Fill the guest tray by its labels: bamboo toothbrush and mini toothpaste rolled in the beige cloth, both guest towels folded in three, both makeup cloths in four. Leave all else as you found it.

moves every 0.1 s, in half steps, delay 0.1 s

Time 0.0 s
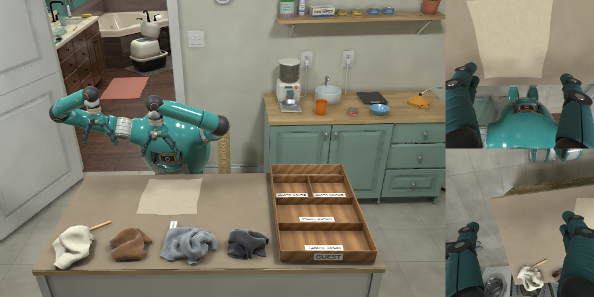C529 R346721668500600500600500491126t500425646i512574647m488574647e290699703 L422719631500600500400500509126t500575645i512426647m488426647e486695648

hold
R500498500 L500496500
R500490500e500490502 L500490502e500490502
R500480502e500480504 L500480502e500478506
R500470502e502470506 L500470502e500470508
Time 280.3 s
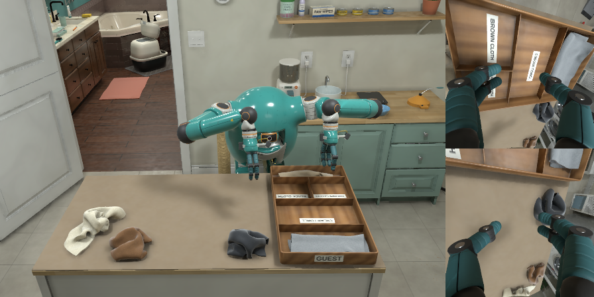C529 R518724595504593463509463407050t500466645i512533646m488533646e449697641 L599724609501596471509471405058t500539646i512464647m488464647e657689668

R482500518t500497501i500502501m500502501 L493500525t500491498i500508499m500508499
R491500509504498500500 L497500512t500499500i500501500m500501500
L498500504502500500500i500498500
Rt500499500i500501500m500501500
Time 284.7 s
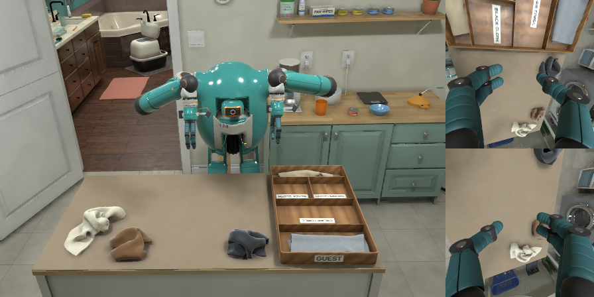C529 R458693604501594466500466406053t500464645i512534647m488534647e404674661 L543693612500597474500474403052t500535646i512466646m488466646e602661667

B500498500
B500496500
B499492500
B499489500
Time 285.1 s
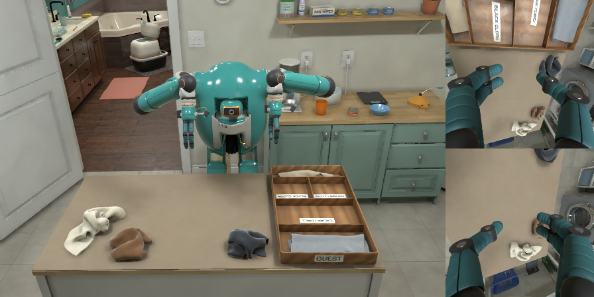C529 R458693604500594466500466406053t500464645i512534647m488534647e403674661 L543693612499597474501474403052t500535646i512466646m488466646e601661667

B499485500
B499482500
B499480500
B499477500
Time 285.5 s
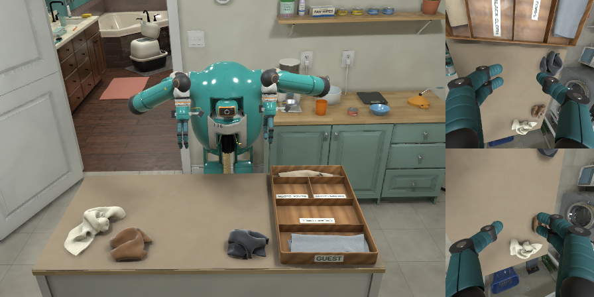C529 R451693604500594466500466406053t500464645i512534647m488534647e397674662 L536693612499597474501474403052t500535646i512466646m488466646e595661667

B499475500
B498472500
B498470500
B498468500
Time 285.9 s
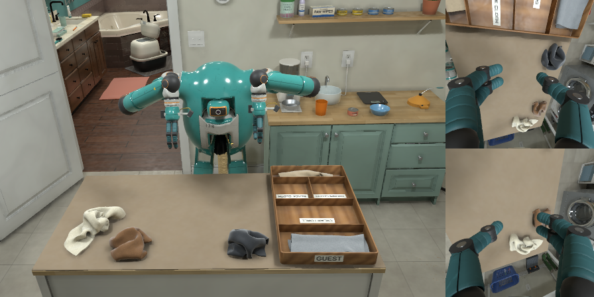C529 R439693605500594466500466406053t500464645i512534647m488534647e383674662 L523693613499597474501474403052t500535646i512466646m488466646e580661668

B498466500
B498465500
B498464500
B498463500
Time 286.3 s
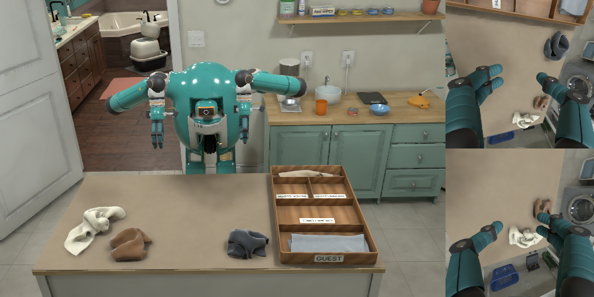C529 R423693606500594466500466406053t500464645i512534647m488534647e367674663 L508693614499597474501474403052t500535646i512466646m488466646e565661669

B498462500
B498461500
B498461500
B498462500
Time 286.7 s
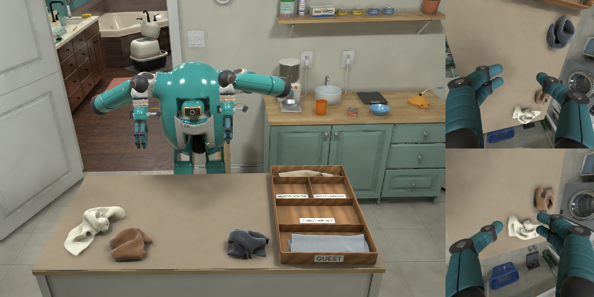C529 R406693607500594466500466406053t500464645i512534647m488534647e350674664 L491693614499597474501474403052t500535646i512466646m488466646e548661669

B498462500
B497463500
B497464500
B498465500
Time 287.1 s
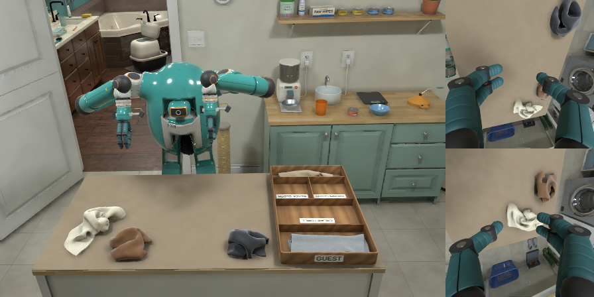C529 R390693607500594466500466406053t500464645i512534647m488534647e333674665 L474693615499597474500474403052t500535646i512466646m488466646e531661670

B499467500
B499468500
B498470500
B498472500
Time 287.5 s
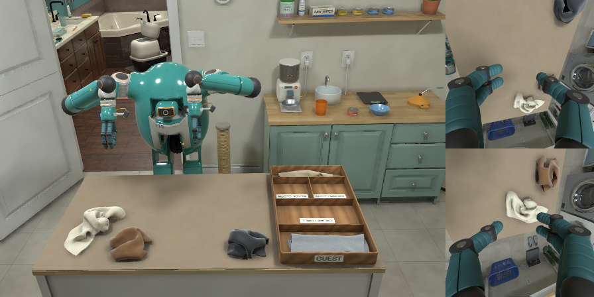C529 R375693608500594466500466406053t500464645i512534647m488534647e319674665 L460693616499597474501474403052t500535646i512466646m488466646e517661671

B498475500
B499478500
B499480500
B499483500
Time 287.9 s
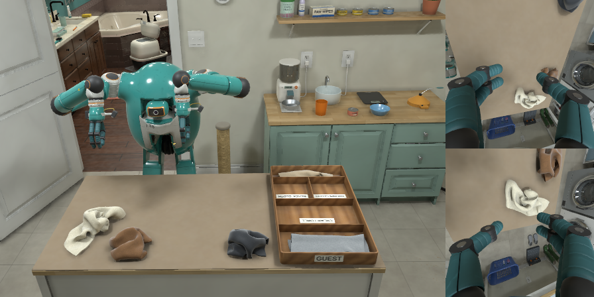C529 R365692609501594466500466406053t500464645i512534647m488534647e311674666 L450693617499597474500474403052t500535646i512466646m488466646e509661671

B499486500
B499489500
B500492500
B500495500
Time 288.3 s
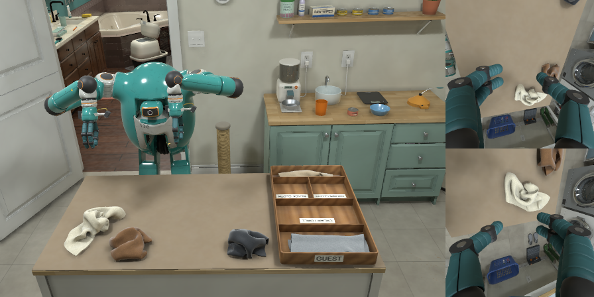C529 R359693609501594466500466406053t500464645i512534647m488534647e305674666 L443693617499597474500474403052t500535646i512466646m488466646e502661672

hold
hold
hold
hold
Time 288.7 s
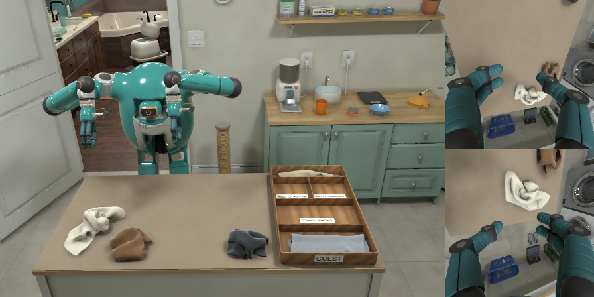C529 R358692609500594466500466406053t500464645i512534647m488534647e303674666 L442693617499597474501474403052t500535646i512466646m488466646e501661672

hold
hold
E492511
E474532
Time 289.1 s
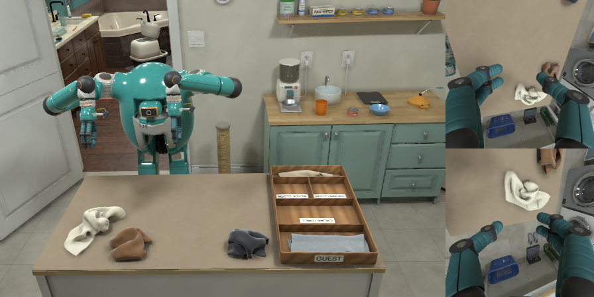C529 R358693609500594466500466406053t500464645i512534647m488534647e303674666 L442693617499597474501474403052t500535646i512466646m488466646e501661672

E458552
E455557
E467541
hold
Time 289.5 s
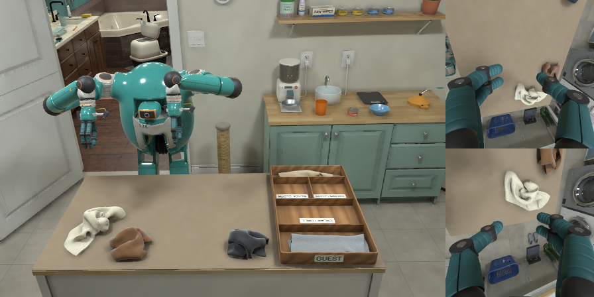C529 R358693609500594466500466406053t500464645i512534647m488534647e303674666 L442693617499597474501474403052t500535646i512466646m488466646e501661672

hold
hold
hold
hold
hold
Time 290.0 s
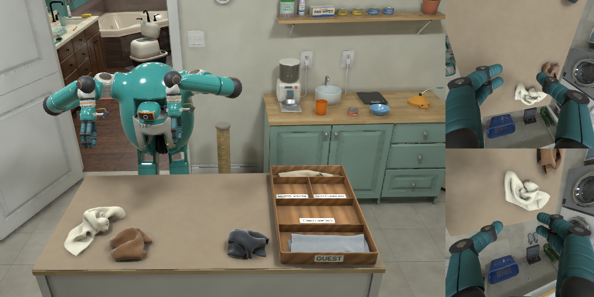C529 R358693609500594466500466406053t500464645i512534647m488534647e303674666 L442693617499597474501474403052t500535646i512466646m488466646e501661672

R501506496500494502500
R503512493499488506500t500501500i500499500m500499500e498492502
R504514491500484508500e494482503
R506512489500482508500e496480503
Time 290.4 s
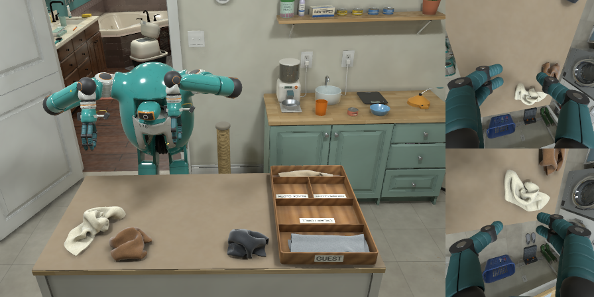C529 R358694608500594466507466406053t500465645i512534647m488534647e303673666 L442693617499597474501474403052t500535646i512466646m488466646e501661672

R506518489500480508500e500492500
R506514489498478511500t500501500i500499500m500499500
R506518487498474511500
R508520486498472513500
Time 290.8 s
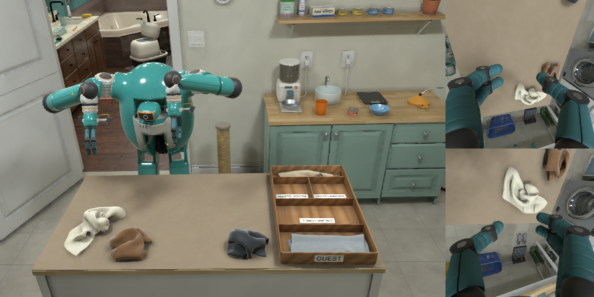C529 R359698605498594465527467410051t500466645i512533647m488533647e304671666 L442693617499597474501474403052t500535646i512466646m488466646e501661672

R507522484498472513500
R509522484497470515500
R509524484497468515500t500501500i500499500m500499500
R509524484499468515500
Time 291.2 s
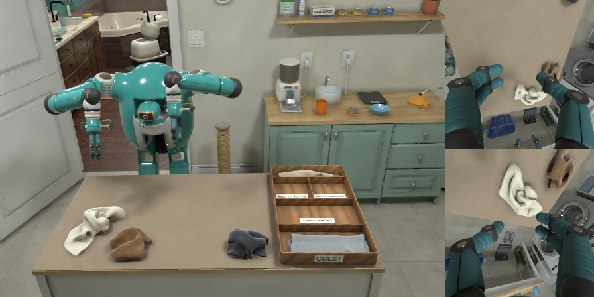C529 R361703602497593463547469418050t500466645i512533647m488533647e305672665 L442693617499597474501474403052t500535646i512466646m488466646e501661672

R509526482499468515500t500504499i500497499m500497499
R511526482497466515500t500501500i500499500m500499500
R509530482497466515500t500503500i500497500m500497500
R509530482499468515500t500500501i500500501m500500501
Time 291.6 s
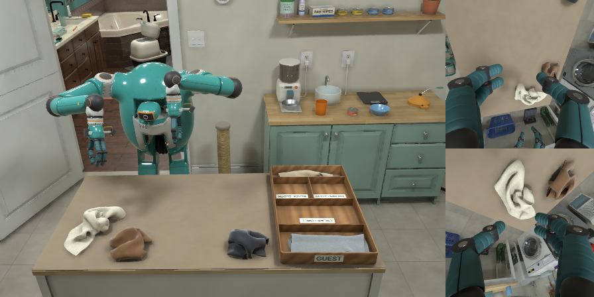C529 R363709598496592461572476435046t500468645i512531646m488531646e308674664 L442693617499597474501474403052t500535646i512466646m488466646e501661672

R508530480499468515500i500499500
R508530480499468515500t500501500i500499500m500499500
R508532480499470515500t500501500i500499500m500499500
R508534480497470515500
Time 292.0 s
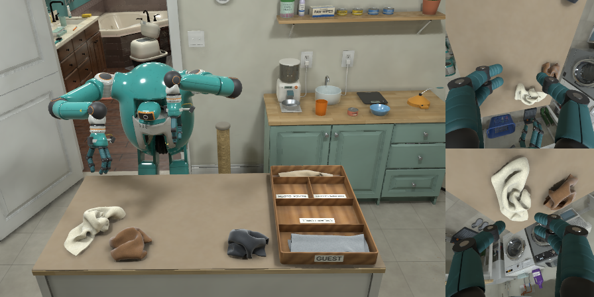C529 R365716593495591459588485455044t500469646i512530647m488530647e311677663 L442693617499597474501474403052t500535646i512466646m488466646e501661672

R508534480496472513500
R506534480498474511500
R506534480500476510500
R508538480498478511500i500499500m500499500
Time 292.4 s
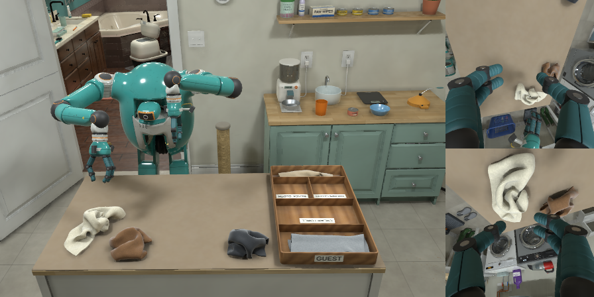C529 R366723589495590457596492472044t500469646i512530647m488530647e312679662 L442693617499597474501474403052t500535646i512466646m488466646e501661672

R509538482498480509500
R507538482499484506500
R506538480499486506500
R506538480499490504500e516510497
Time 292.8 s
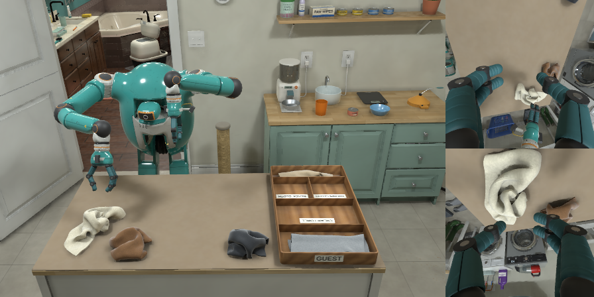C529 R368731585496590456599498486043t500469646i512529647m488529647e315683661 L442693617499597474501474403052t500535646i512466646m488466646e501661672

R505540483498494502500
R505542483498496502500
R503554483
R504560481
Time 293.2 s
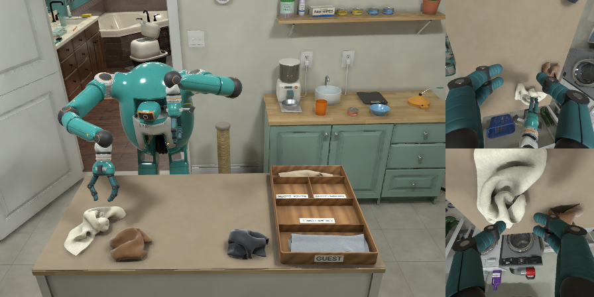C529 R369742580496589455600500491043t500469646i512529647m488529647e320688660 L442693617499597474501474403052t500535646i512466646m488466646e501661672

R504566481
R502566481
R503556483
R501544485
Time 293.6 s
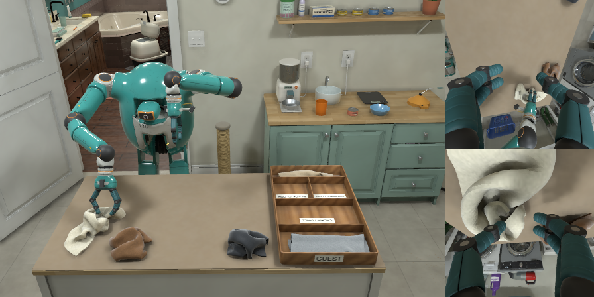C529 R370755577496589455600500490043t500469646i512529647m488529647e325693660 L442693617499597474501474403052t500535646i512466646m488466646e501661672

R500534488
R500528490
R500524492
R498522490
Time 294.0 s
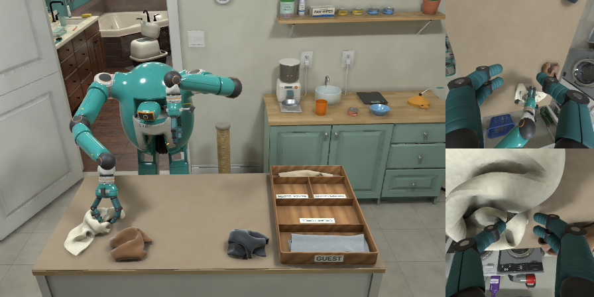C529 R370762574496589455600500491043t500469646i512529647m488529647e329697660 L442693617499597474501474403052t500535646i512466646m488466646e501661672

R498522490
R498520492
R498520492
R499520494
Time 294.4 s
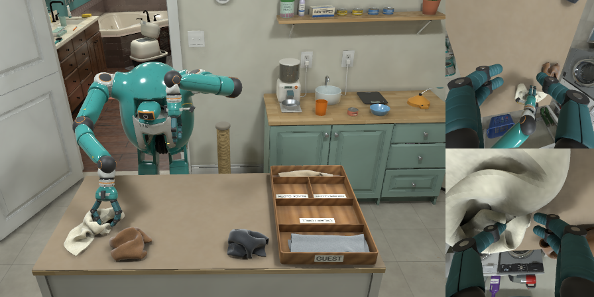C529 R370764572495589454600501490043t500470645i512529647m488529647e333699660 L442693617499597474501474403052t500535646i512466646m488466646e501661672

R499518494
hold
hold
hold
Rt500503501i500496500m500496500
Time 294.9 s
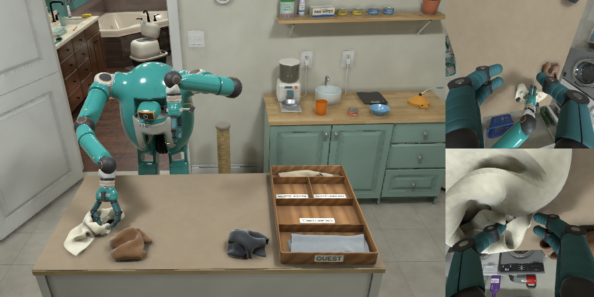C529 R370764572494589454599502490043t500470645i512529647m488529647e334699660 L442693617499597474501474403052t500535646i512466646m488466646e501661672

Rt500502500i500497499m500497499
Rt500510498i500492498m500491498
Rt500503500i500497499m500497499
Rt500509499i500493499m500493499
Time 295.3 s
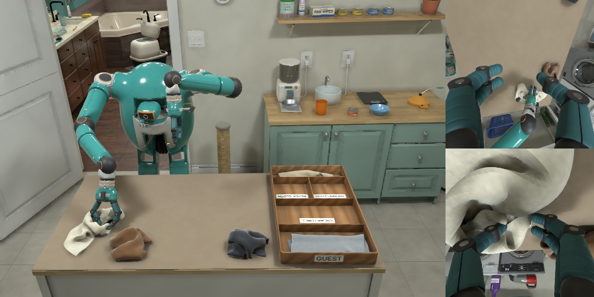C529 R369765572493589454599502490033t500473644i512524645m488523646e334699660 L442693617499597474500474403052t500535646i512466646m488466646e501661672

Rt500500501i500500501m500500501
Rt500505500i500497500m500497500
Rt500508499i500495499m500495499
Rt500510498i500493498m500493498
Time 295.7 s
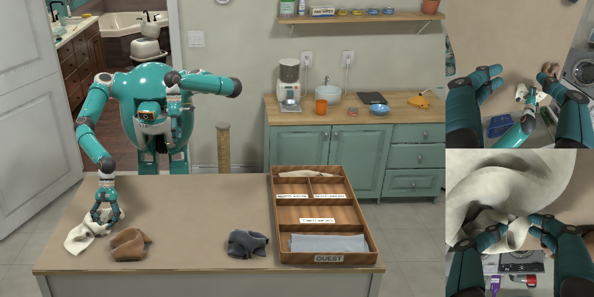C529 R369764572494589454599502490030t500474644i512521646m488520646e334699660 L442693617499597474500474403052t500535646i512466646m488466646e501661672

R504516499t500517495i500488496m500488496
Rt500520494i500487496m500487496
Rt500520494i500488496m500488496
Rt500516495i500491497m500490497
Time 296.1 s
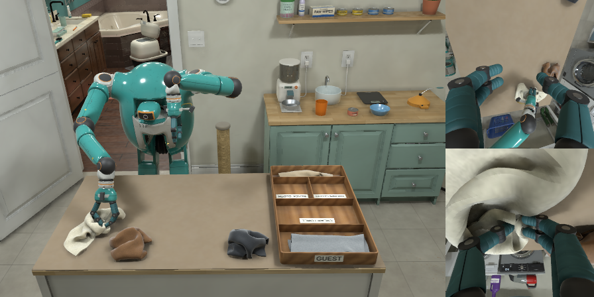C529 R369765571494589454599502490006t500486640i512509642m488510643e334699660 L442693617499597474500474403052t500535646i512466646m488466646e501661672

Rt500514495i500491497m500490497
Rt500513495m500491497
Rt500514495i500491497m500491497
Ri500490497m500491497
Rm500490496
Rt500515494
Ri500489496m500489496
Rt500516493i500489495
hold
Rt500517493i500489495m500488495
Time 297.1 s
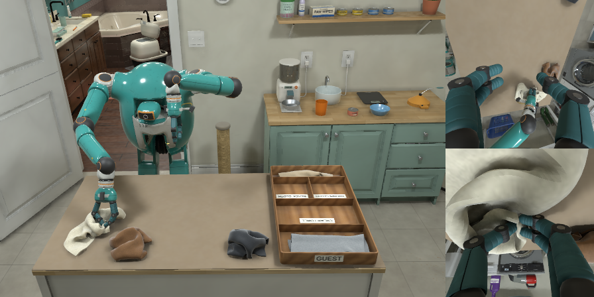C529 R369765572495589454600501490001t500488642i512507644m488506644e333699660 L442693617499597474501474403052t500535646i512466646m488466646e501661672

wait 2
R505498503t500517492i500488494
R504480507500500498500
R502462508498500498500t500517492m500487494
R498446509496500499500t500517492i500487494e463470499
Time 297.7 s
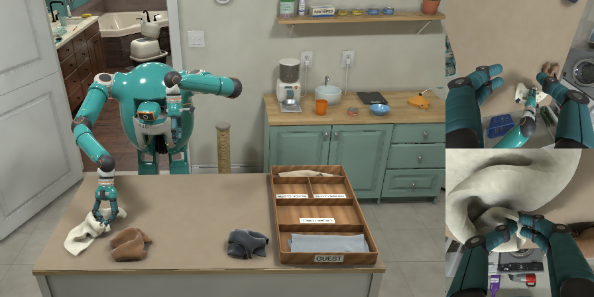C529 R370760573495588453600500490001t500489642i512507644m488507644e329697660 L443693617499597474501474403052t500535646i512466646m488466646e501661672

R498438511494500499500e463464499
R498434513494500499500
R498430513494500501500
R496434513494500501500t500517491
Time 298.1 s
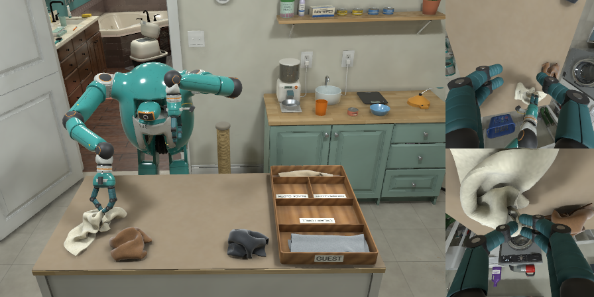C529 R369745575495586449600500490001t500490643i512507644m488507645e322690660 L442692617499596474501474404052t500535646i512466646m488466646e501661672

R499434515496500501500
R501438516496500501500
R503436518494500499500
R504434520494500501500
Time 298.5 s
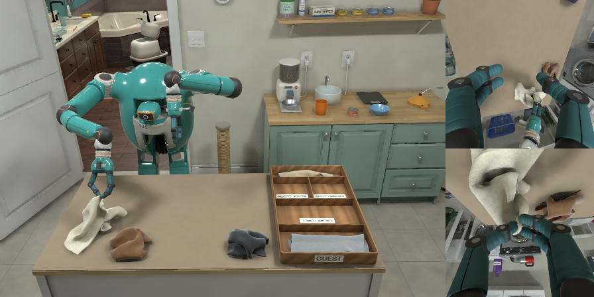C529 R369730579495583445600500490000t500490643i512507644m488507645e316683661 L442693617499597474501474403052t500535646i512466646m488466646e501661672

R502430520494500501500
R504428522494500501500
R505430524492500500500e485462505
R505430526492500502500
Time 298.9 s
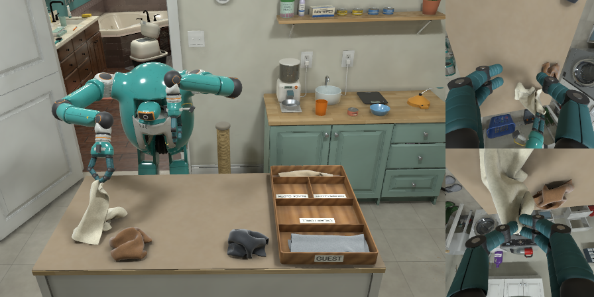C529 R370716583495581441600500491000t500490643i512507644m488507645e314678662 L442693617499597474501474403052t500535646i512466646m488466646e501661672

R505430527494500501500
R507428525494500501500i500486494
R505428526494500501500
R505430526494500501500
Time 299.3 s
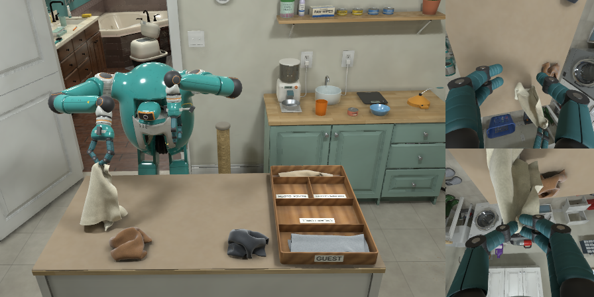C529 R371698589494577436600500491000t500490643i512507644m488507645e311668663 L442693617499597474501474403052t500535646i512466646m488466646e501661672

R505434526494500499500
R505434526494500499500m500486494
R505434527494500501500
R507430527492500502500
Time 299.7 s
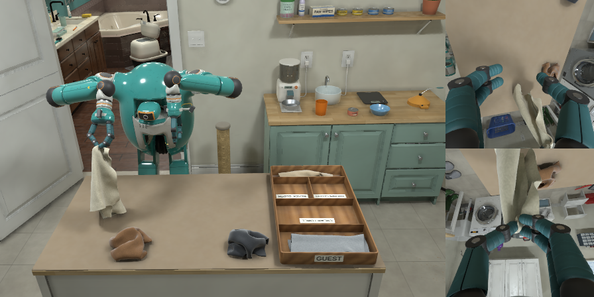C529 R372683595494573432600500491000t500490643i512507644m488507645e310661665 L442693617499597474501474403052t500535646i512466646m488466646e501661672

R508426529492500502500m500486493e504456509
R510426531494502501500t500518491
R510426531494500501500
R512430528494500501500
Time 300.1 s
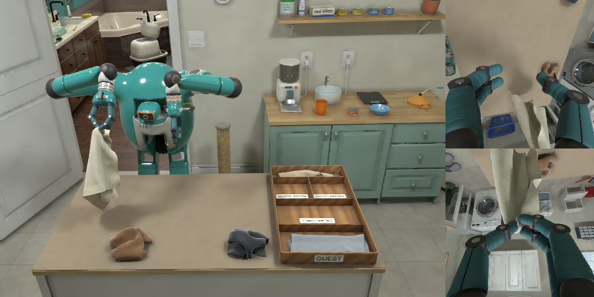C529 R374666602494569428600500491000t500490643i512507645m488507645e312652666 L442693617499597474501474403052t500535646i512466646m488466646e501661672

R509434525494500501500
R509440525494500501500
R509446523494500501500
R506452521496500501500
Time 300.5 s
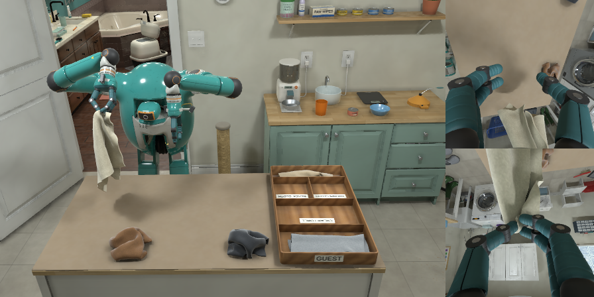C529 R376654606493566425600500491000t500490643i512507645m488507645e314647668 L442693617499597474501474403052t500535646i512466646m488466646e501661672

R505462515496500501500
R504472511
R503484506
hold
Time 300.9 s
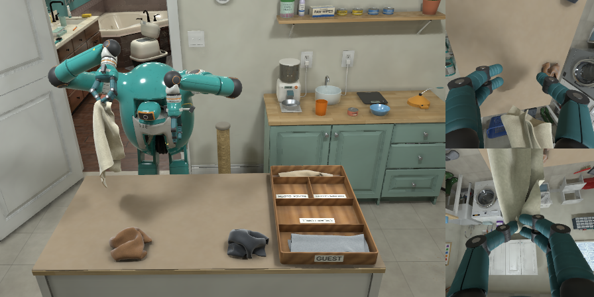C529 R377646610493565424600500491000t500490643i512507645m488507645e316642669 L442693617499597474501474403052t500535646i512466646m488466646e501661672

R500500500
hold
hold
E501497
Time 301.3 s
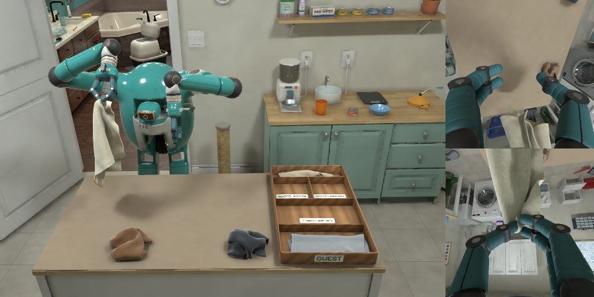C529 R377646610493565424600500491000t500490643i512507645m488507645e316642669 L442693617499597474501474403052t500535646i512466646m488466646e501661672

E504480
E508455
E511436
E510437
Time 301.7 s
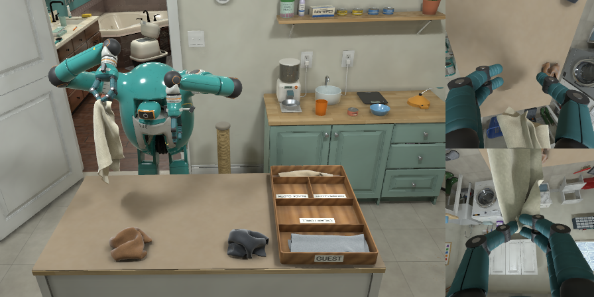C529 R377646610493565424600500491000t500490643i512507645m488507645e316642669 L442693617499597474501474403052t500535646i512466646m488466646e501661672

E507457
hold
hold
hold
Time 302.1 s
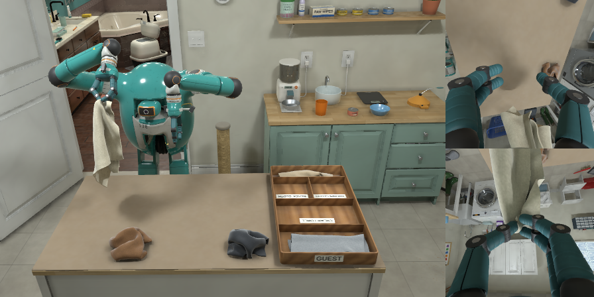C529 R377646610493565424600500491000t500490643i512507645m488507645e316642669 L442693617499597474501474403052t500535646i512466646m488466646e501661672

hold
hold
hold
hold
